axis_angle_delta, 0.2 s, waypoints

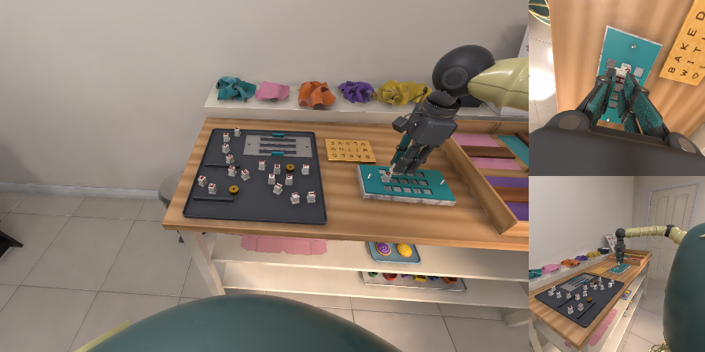R 656 -142 942, -1 1 -100, 97 26 -1, 15. Camera 124 29 1353, 63 26 -73, 37 -93 0

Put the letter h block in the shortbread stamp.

position: 1.8 -1.8 -2.4; rotation: -0.24 -0.38 -0.89 1.5; gripper: 1.0
